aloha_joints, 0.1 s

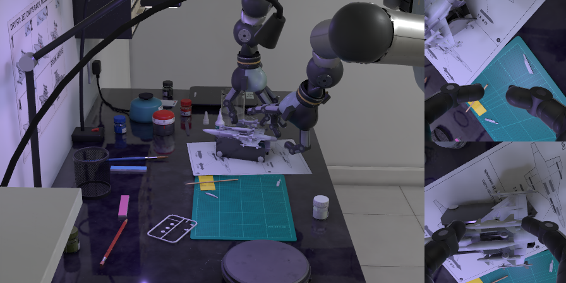R joints 112 31 -120 104 -68 16 -3, 512 -173 842, -5 0 -100, -96 27 4, 57, tips 0 -40 145, 23 92 137, 0 35 146, -23 94 137. L joints 105 32 -110 131 -53 -19 136, 445 9 859, 30 -37 -88, -58 66 -48, 20, tips 0 19 129, 23 -102 130, 0 -18 131, -23 -103 129. Torso joints 632. Base. Camera 609 1398 1476, 0 -91 -41, -100 -1 1
[1.841, 0.553, -1.918, 2.294, -0.916, -0.325, 2.378, 0.16, 0.000, 0.019, 0.129, 0.023, -0.102, 0.130, 0.000, -0.018, 0.131, -0.023, -0.103, 0.129, 1.956, 0.540, -2.102, 1.822, -1.195, 0.277, -0.061, 0.45, 0.000, -0.040, 0.145, 0.023, 0.092, 0.137, 0.000, 0.035, 0.146, -0.023, 0.094, 0.137, 0.632, 0.000, 0.000, 0.000]

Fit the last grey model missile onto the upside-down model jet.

[1.839, 0.407, -1.903, 2.164, -1.068, -0.177, 2.709, 0.16, 0.000, 0.019, 0.129, 0.023, -0.104, 0.129, 0.000, -0.018, 0.131, -0.023, -0.103, 0.129, 1.956, 0.541, -2.102, 1.823, -1.194, 0.278, -0.061, 0.33, 0.000, -0.037, 0.145, 0.023, 0.092, 0.137, 0.000, 0.030, 0.147, -0.023, 0.098, 0.134, 0.632, 0.000, 0.000, 0.000]
